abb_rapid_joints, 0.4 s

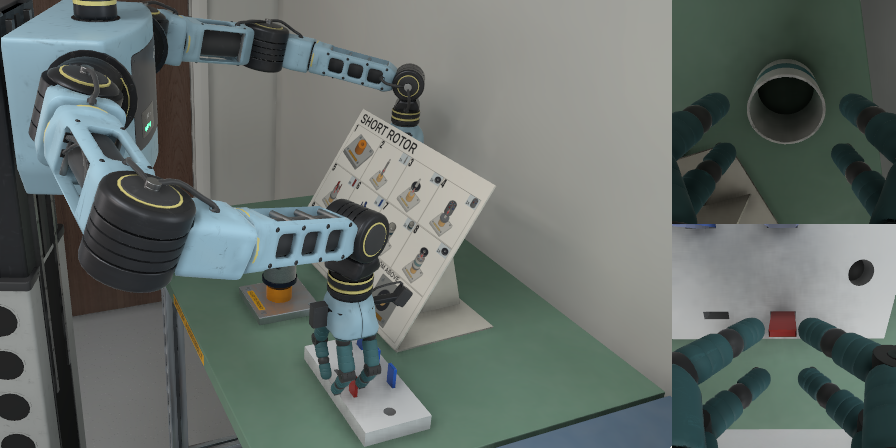R joints 72 71 -92 113 -103 75 -66, 414 -302 58, 0 0 -100, 34 -94 0, 20, tips 19 -19 131, 19 17 130, -19 17 130, -19 -17 130. L joints 79 41 -89 53 -92 80 13, 592 361 80, 0 0 -100, 100 2 0, 66, tips 19 42 131, 19 -41 131, -19 -41 131, -19 41 131. Torso joints 730. Base. Camera 307 -1137 677, 9 90 -42, 100 -8 5
T_ROB_R: MoveAbsJ [72.5,71.0,-91.9,113.0,-102.8,75.0,-66.3], vmax, fine, tool0;
T_ROB_R: g_MoveTo 19.7;
T_ROB_R: Set_thumb [18.5,-19.3,130.6];
T_ROB_R: Set_index [18.6,16.6,129.6];
T_ROB_R: Set_middle [-18.6,17.3,129.7];
T_ROB_R: Set_ring [-18.6,-17.2,129.7];
T_ROB_L: MoveAbsJ [79.2,41.4,-89.5,53.1,-92.5,79.6,13.1], vmax, fine, tool0;
T_ROB_L: g_MoveTo 66.4;
T_ROB_L: Set_thumb [18.7,41.5,130.9];
T_ROB_L: Set_index [18.6,-41.1,130.7];
T_ROB_L: Set_middle [-18.6,-41.0,130.8];
T_ROB_L: Set_ring [-18.6,41.0,130.8];
Set_torso [730.3];
Set_base [0.0,0.0,0.0];

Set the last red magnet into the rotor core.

T_ROB_R: MoveAbsJ [72.4,70.9,-92.0,113.0,-102.9,74.9,-66.2], vmax, fine, tool0;
T_ROB_R: g_MoveTo 14.6;
T_ROB_R: Set_thumb [18.5,-15.3,130.6];
T_ROB_R: Set_index [18.6,15.7,131.2];
T_ROB_R: Set_middle [-18.6,15.3,130.7];
T_ROB_R: Set_ring [-18.6,-15.3,130.7];
T_ROB_L: g_MoveTo 66.3;
T_ROB_L: Set_thumb [18.7,41.3,130.9];
T_ROB_L: Set_index [18.6,-41.4,130.7];
T_ROB_L: Set_middle [-18.6,-41.3,130.8];
T_ROB_L: Set_ring [-18.6,41.1,130.8];
